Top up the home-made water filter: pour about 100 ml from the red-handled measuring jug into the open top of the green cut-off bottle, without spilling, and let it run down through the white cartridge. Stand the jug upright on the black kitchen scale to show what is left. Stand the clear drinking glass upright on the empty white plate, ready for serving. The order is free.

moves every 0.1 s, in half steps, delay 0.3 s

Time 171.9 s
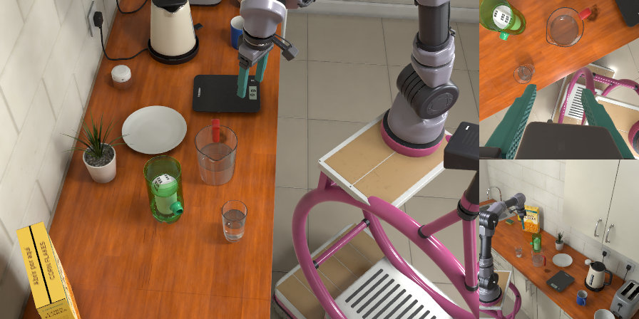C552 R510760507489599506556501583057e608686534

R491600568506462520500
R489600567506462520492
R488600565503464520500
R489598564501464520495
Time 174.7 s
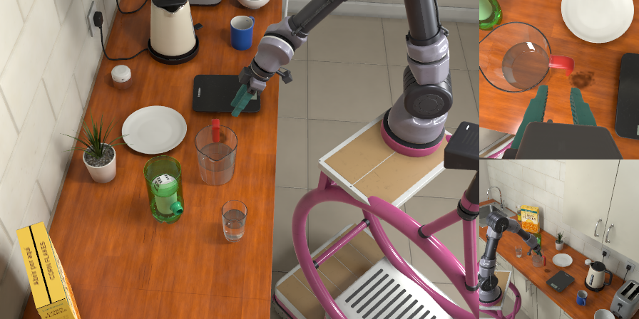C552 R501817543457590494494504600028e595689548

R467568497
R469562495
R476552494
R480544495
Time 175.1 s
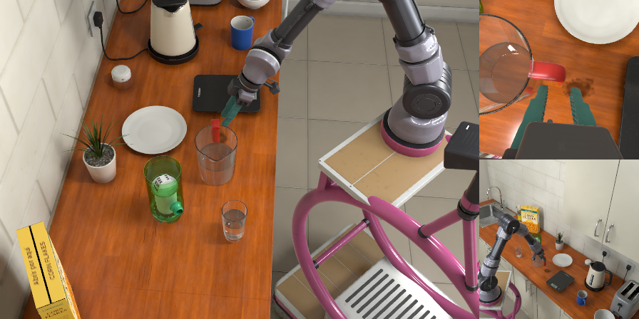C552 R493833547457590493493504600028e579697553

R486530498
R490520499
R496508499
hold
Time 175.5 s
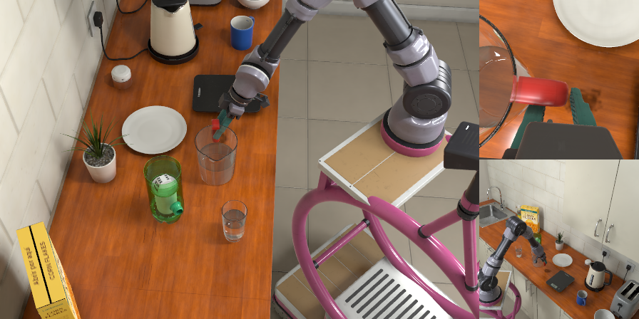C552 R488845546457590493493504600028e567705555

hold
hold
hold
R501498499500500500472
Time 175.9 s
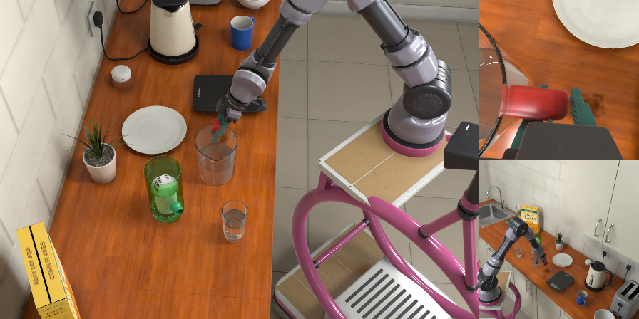C552 R486848546457590493493504600028e564708555

hold
hold
hold
hold
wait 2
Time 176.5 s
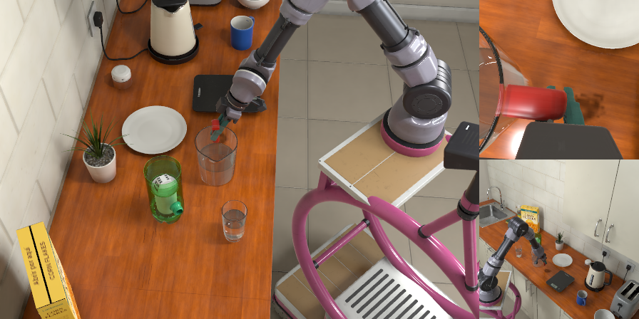C552 R486848546457590493493504600010e564708555

R501488499
R501476499
R501454499
R500434503499504501500
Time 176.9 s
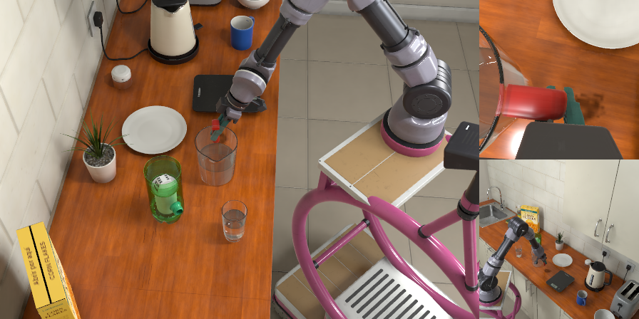C552 R486848546457590493493504600010e564708555

R498416514504512501500
R494404524507522501500
R490404531510528501500
R487412537511530500500
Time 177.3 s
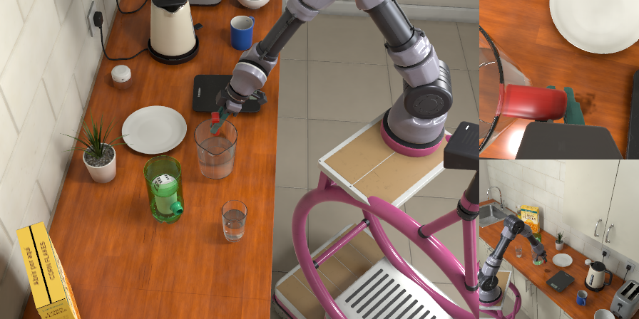C552 R486838547456590497494501600010e569703551

R484418534516532498500e525496422
R481416532518534498500
R479418519523532497500
R477430495524524495500
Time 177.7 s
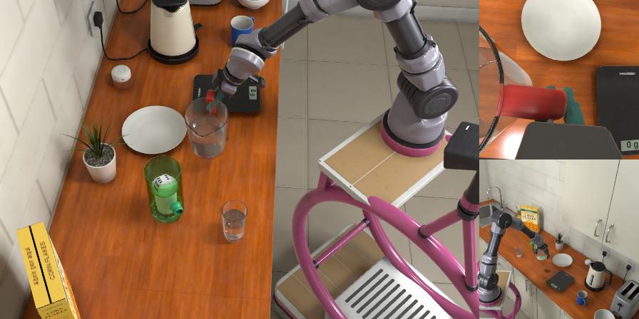C552 R483819555459589518516488598010e580697527

R475444468528516494500
R474458443529508492500
R474464429531502491500
R477462431529500492500
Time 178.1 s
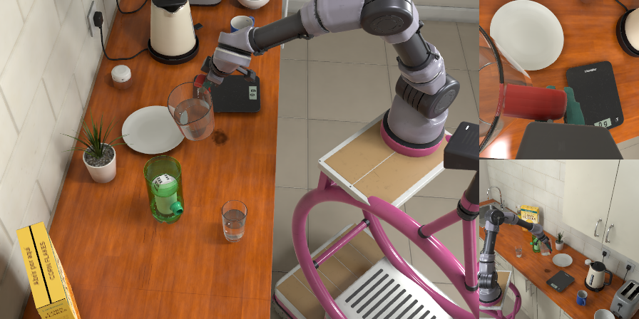C552 R479806556467586539531471590010e581700513

R481460441525500494500
R484458449522500494500
R488460461518500495500
R492468471511500497500
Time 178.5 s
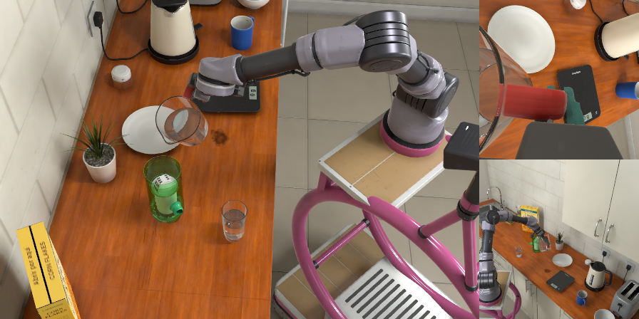C552 R473798542475575561530446579010e579712491

R495478485506500500500
R498486493
hold
hold
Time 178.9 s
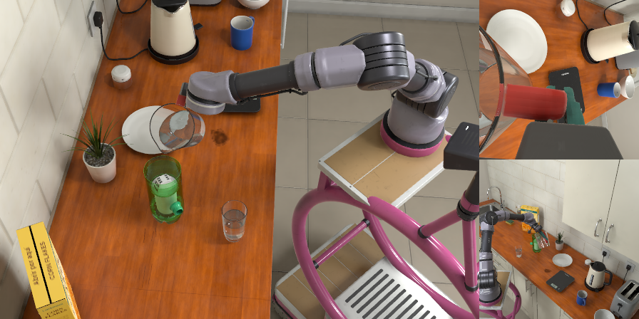C552 R471792536478569568527437573010e578717486

hold
R503494497
R503494497496500502500
hold
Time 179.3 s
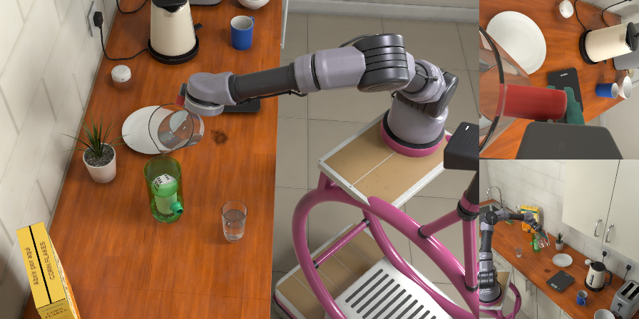C552 R471792535477569569527436572010e578717485

hold
hold
hold
hold
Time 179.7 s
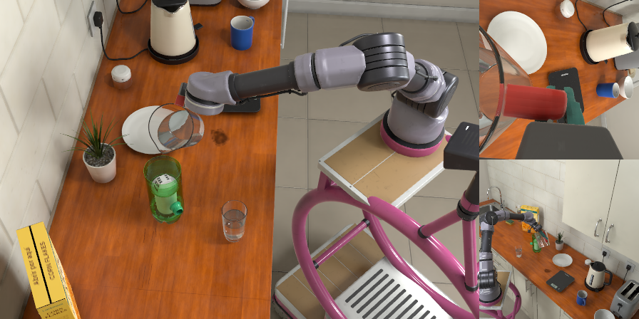C552 R471792535477569568527437573010e578717485

hold
hold
hold
hold
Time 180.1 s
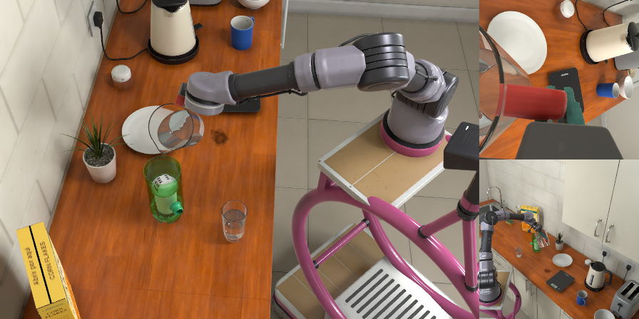C552 R471792535477569569527437573010e578717485

hold
hold
R501492499500500500500
R503490497503500500500
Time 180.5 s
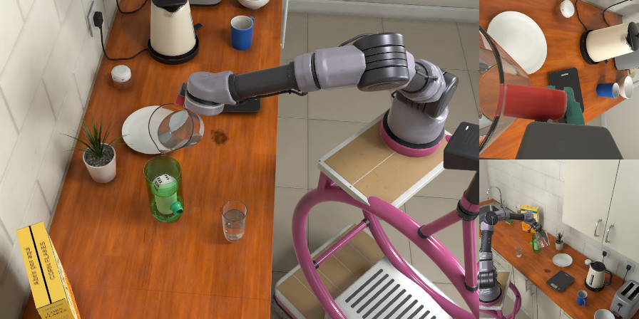C552 R471792535477569569527437573010e578717485

R501484496507500498500
R500478492511500497500
R500474489515500495500
R500472489517500497500
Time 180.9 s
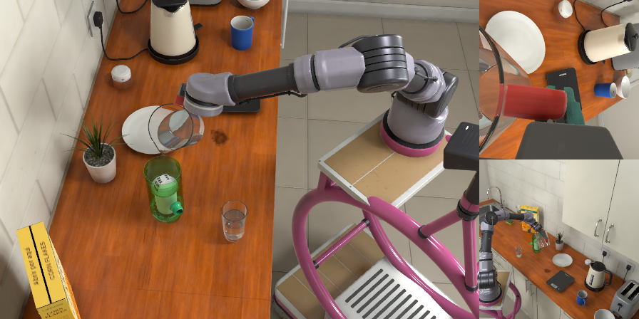C552 R471791535478567571527434570010e577718484

R500476489514500497500
R500480492510500498500
R501486493506500500500
R501488496503500500500
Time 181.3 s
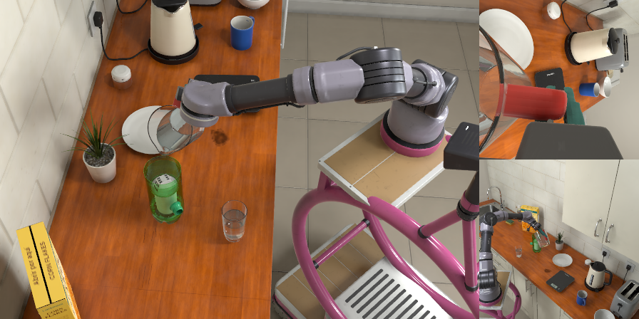C552 R470787533481559578524426562010e576722480

hold
R503492500500500500500
R504492498501500501500
R503492497
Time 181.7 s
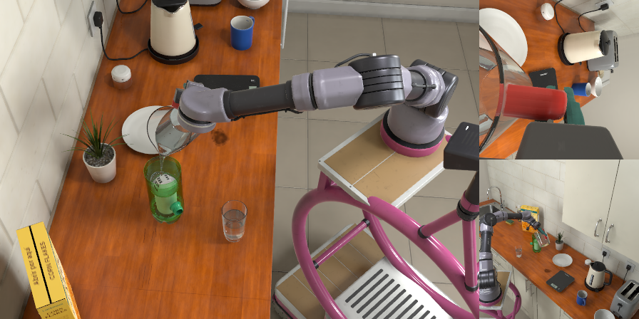C552 R470785532482556581523422559010e576725478

R503494497500500500500
R501494499
R503494497500500500500
R503492497501500501500
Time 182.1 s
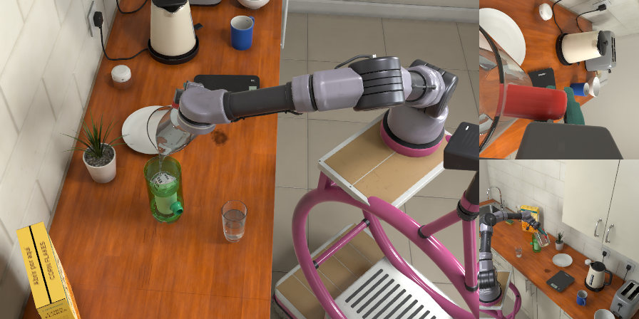C552 R470784532482555582523421557010e576725477

hold
R501492499500500500500
R503492500500500500500
R504492498
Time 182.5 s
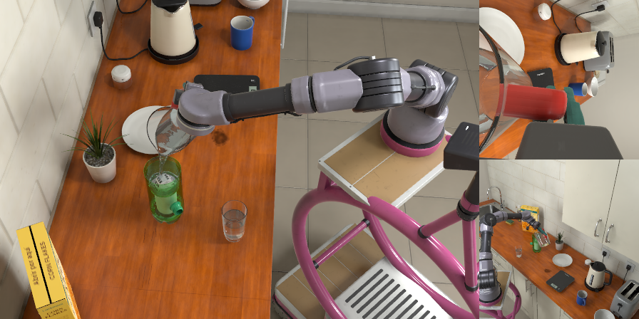C552 R469784532482553583522420556010e575726477

R503492497501500501500
hold
R503494497500500500500
hold
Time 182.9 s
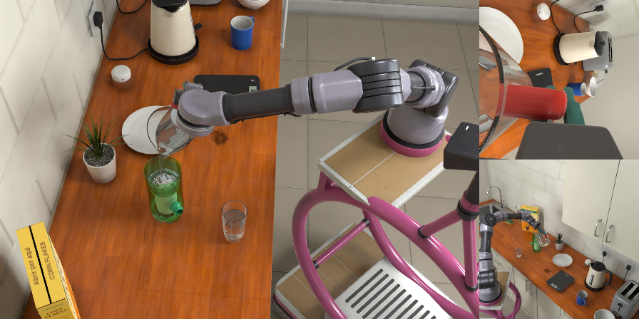C552 R470783531482553583522420556010e575726477

R503502503494500503500
R506510508486500506500e505486510
R509520514478500509500e509474520
R510526515472500509500e509462531
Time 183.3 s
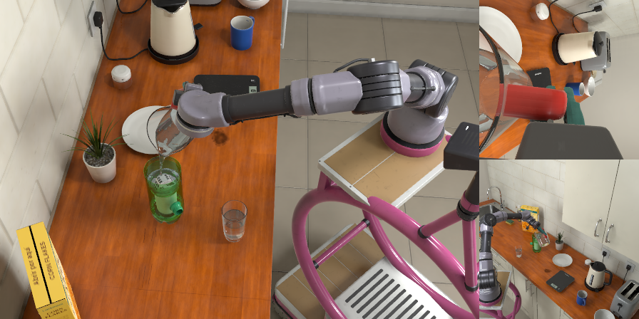C552 R469783531482552583521419555010e575727476

R509528514472500509500e507462537
R507524510475500509500e507466534
R506516506480500506500e505474527
R506508503487500505500e503482520
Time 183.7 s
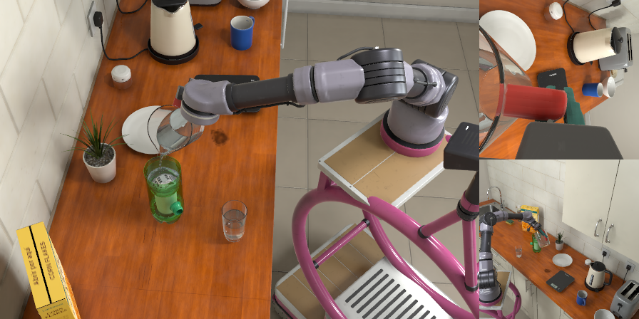C552 R470789534479564574526430567010e577722480

R504502501492500503500
hold
hold
hold
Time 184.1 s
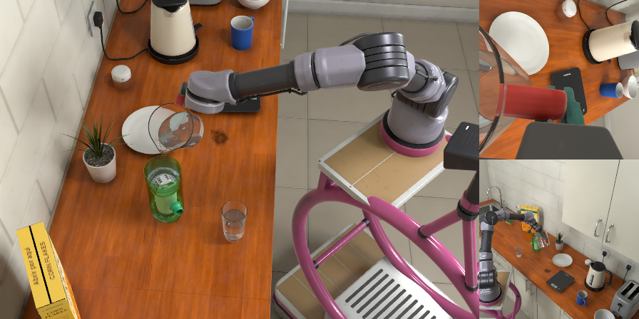C552 R471793535477571567528439574010e578717485

hold
hold
hold
R504494498
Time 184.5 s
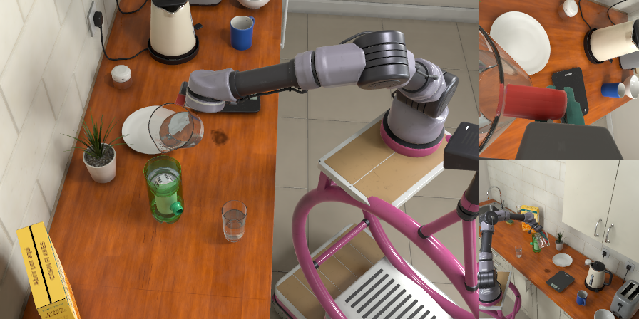C552 R471793536477571566528440575010e578716486

hold
hold
R503494500
hold
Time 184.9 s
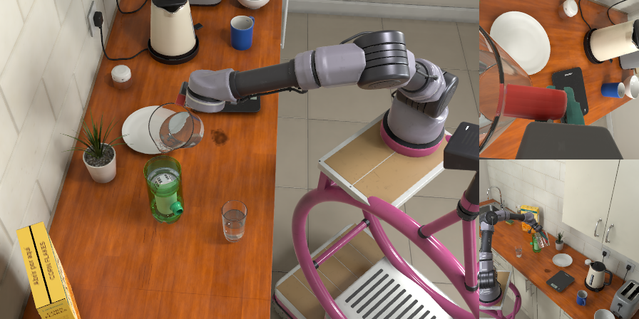C552 R471793536477571566528440575010e578716486

hold
hold
hold
R504502504494500503500
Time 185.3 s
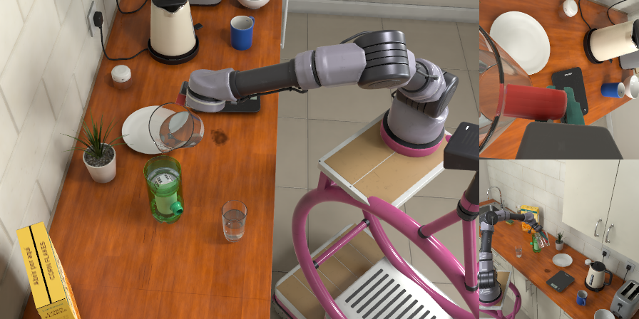C552 R471793536477571566528440575010e578716486

R507510513490500505500
R513524527483500506500
R517534538479498508500
R521538553472500509500
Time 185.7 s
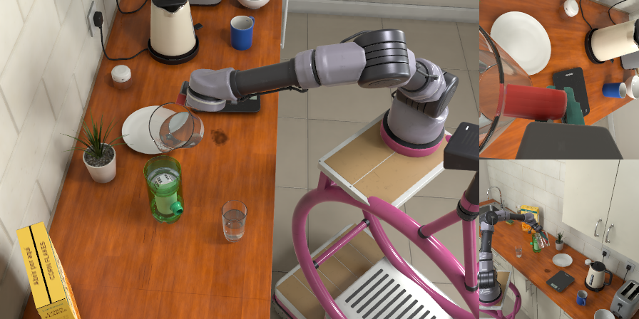C552 R471794537476572565529442576010e578716486

R527538562465500511500
R529530574461500512500
R532524583461498515500
R529522591465494514500
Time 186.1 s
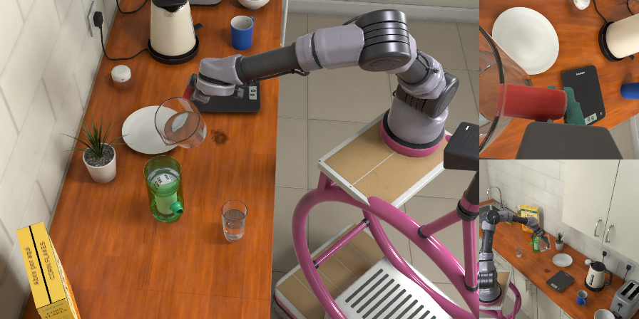C552 R475803548471582550532459585010e579707499

R528524595472490509500
R522524598479488508500
R521524600483486506500e494490608
R520524601486484503500e490498601
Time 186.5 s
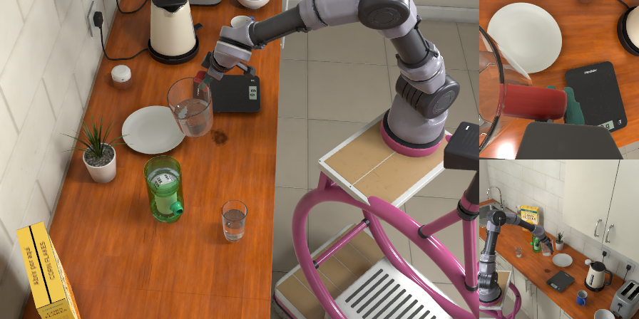C552 R480809563464588531532481593010e580699517

R518526603489484503500e490504606
R517528607487484505500e490510612
R518528606487484505500
R517528607486482503500
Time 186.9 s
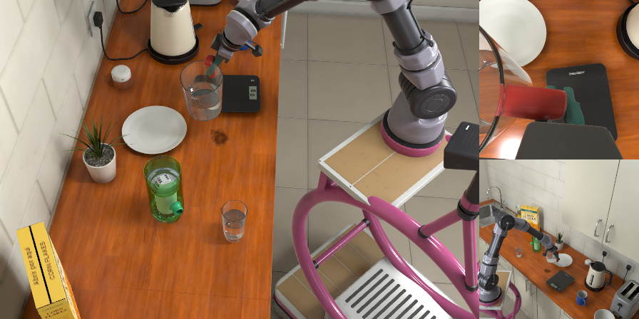C552 R484816585459590518522491597010e579697539

R517528604487482502500
R514526593489486503500
R513526576489488503500
R510536553490492502500
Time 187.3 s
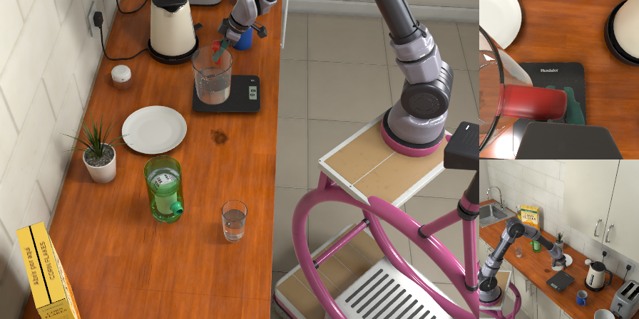C552 R487823608457590506509498600010e577700563

R507548534493494502500
R502554510
R501554501
R503540494
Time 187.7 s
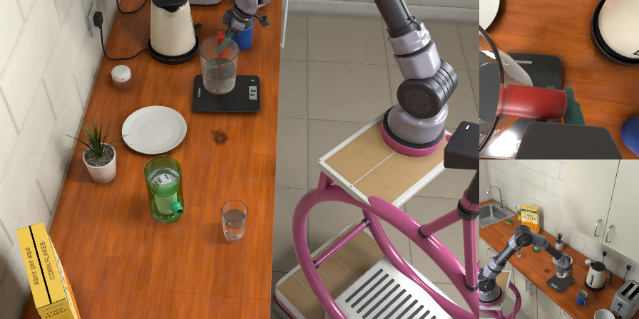C552 R489831623456590498501503600010e577707583

R504524496
R504506496
R501500496496500499500
hold
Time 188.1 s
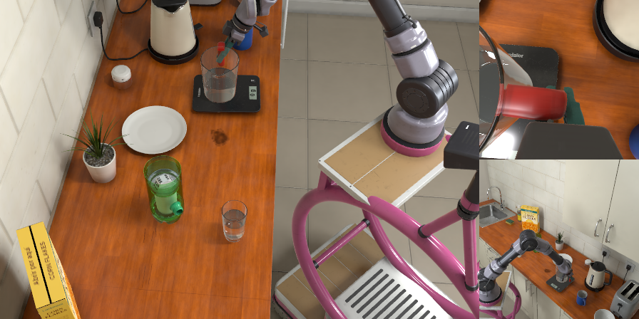C552 R489842624455589498501503600010e574713591

R501494496497500500500
hold
R501494499
R500498497500500500517
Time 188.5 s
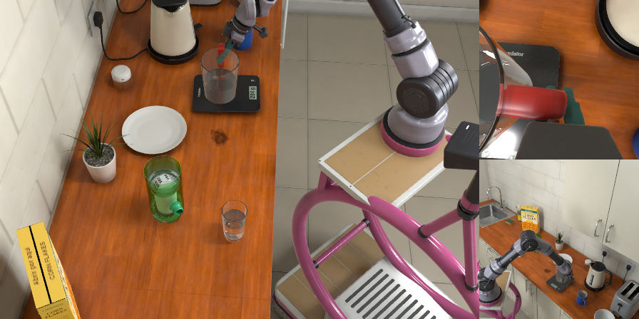C552 R489843624456590497501504600010e573714591

hold
hold
hold
hold
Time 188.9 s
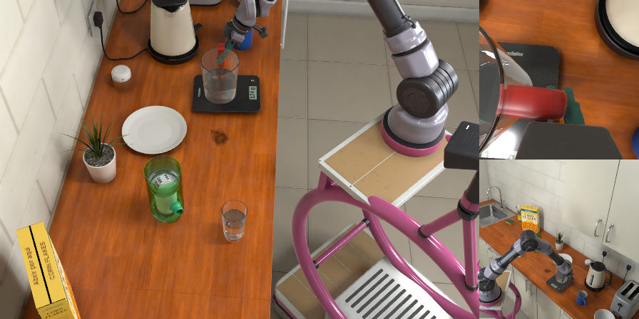C552 R489843624456590497501503600010e573714591

hold
hold
R506490497
R511478500
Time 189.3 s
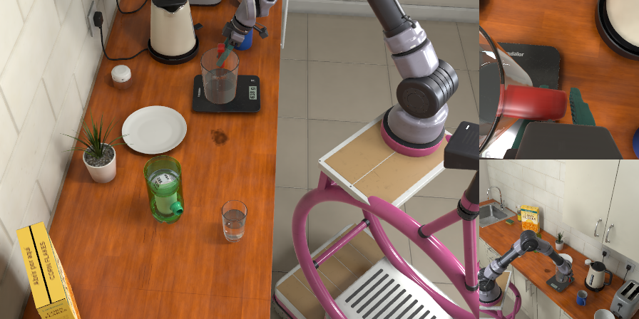C552 R489843624456590497501504600027e573714591

R521456501
R530438501
R538420500e541452459
R542414502
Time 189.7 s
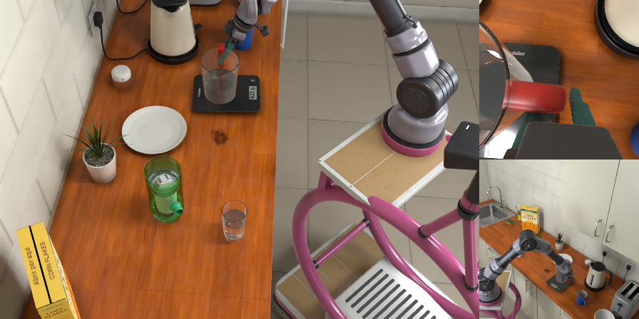C552 R491840624456590497501504600027e574713591

R544410495
R544414492500500500503
R536430474500502500500
R528448453500504500506
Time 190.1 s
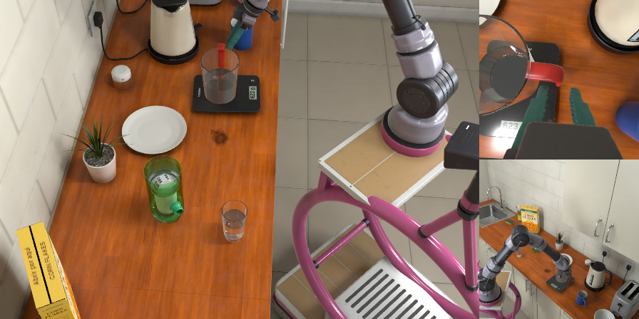C552 R500822624456590497501504600027e586701581

R518470423500506497500
R511486401500508497504
R505500384501510499500
R507504377500512500505
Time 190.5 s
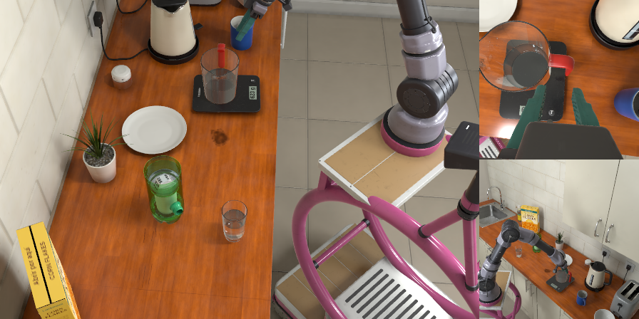C552 R506811618455590498503504600033e594695574

R505504373500512500500
R505504373501510499504
R504504377501510499500
R505504378500510500504
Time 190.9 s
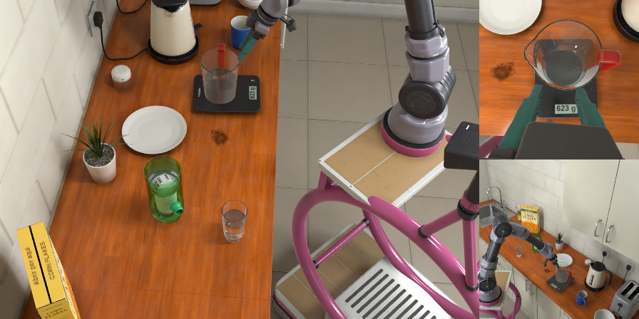C552 R507811594456590502511503599042e599690561

R505504378500512500500
R505506375501512499505e508496447
R504506371501512499500e507498455
R505504373500512500504e503500456
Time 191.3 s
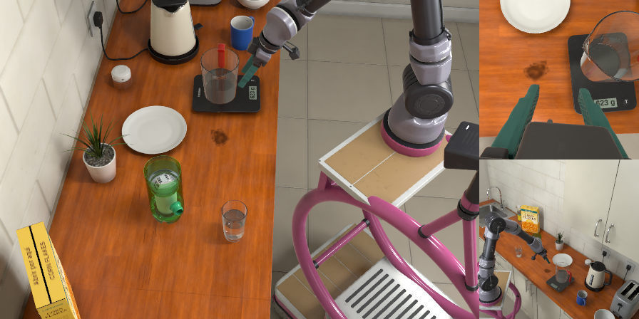C552 R508813565457590506519502598050e602687544

R505504373500512500500
R506504374500512500505
R505504373500512500500
R505506373500512500504
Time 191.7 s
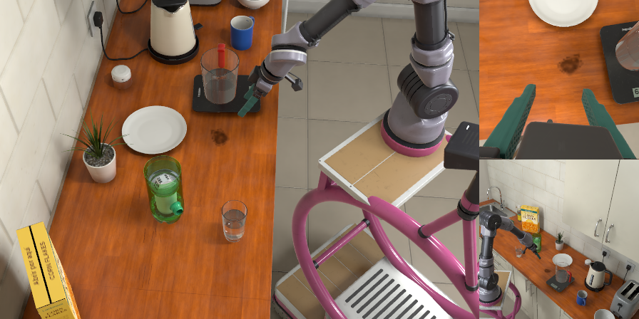C552 R509814541458590510526502597059e603687537

R505506373499512499500
R505506375499510499504
R505504375500510500500
R505504373500510500505
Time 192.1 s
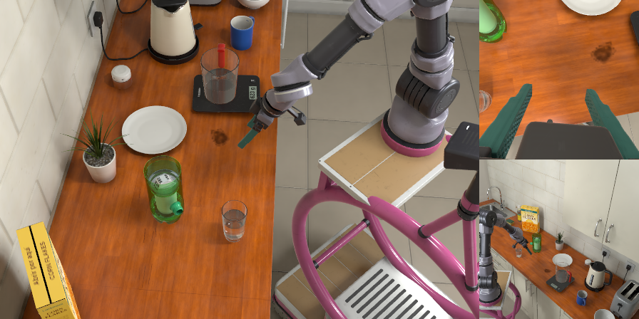C552 R509815515459590514535501594068e603689523

R506506374501512499500
R507506380501512499500
R506504392500508500500
R505502414500506500503
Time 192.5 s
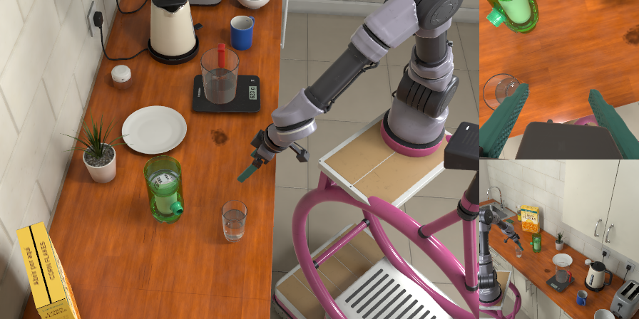C552 R510816489461590517542501591077e601693510

R504502440500506500500
R505502460
R502500480
hold
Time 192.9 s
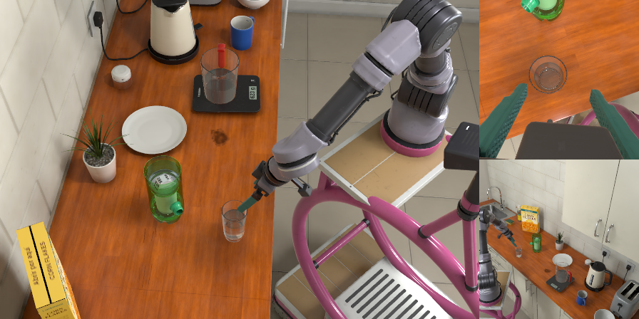C552 R511818468463591521548500588080e599698497

hold
hold
hold
hold
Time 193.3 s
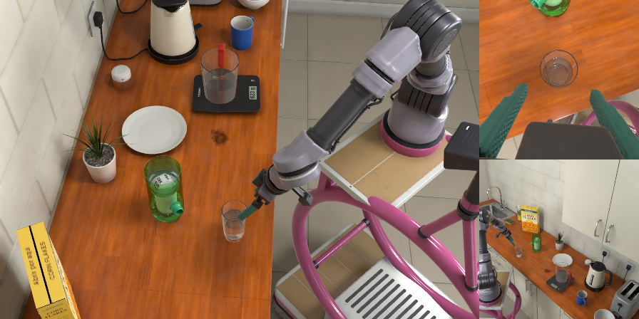C552 R511818464463591521548500588080e598700494

R499498501
hold
hold
R503498500
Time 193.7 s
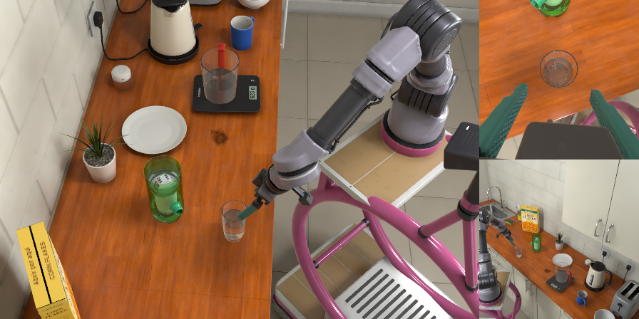C552 R511818464463591521548500588080e598700494

hold
R500502500
R499508501
R493520504
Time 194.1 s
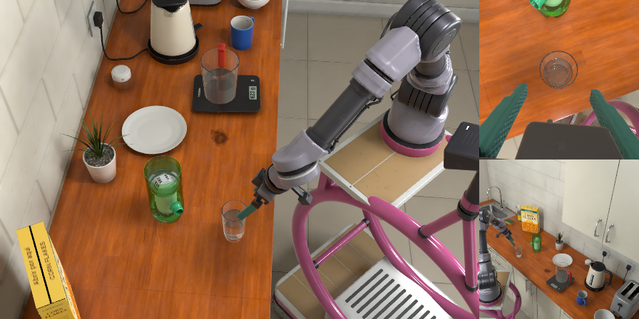C552 R511818464463591521548500588080e598700494

R485538507
R479554510
R475562512
R475564515
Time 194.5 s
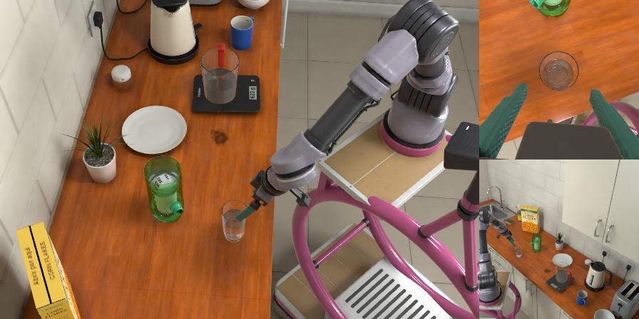C552 R510821465463591521548500588080e597701493

R475562515
R478556512
R481548512
R485538510
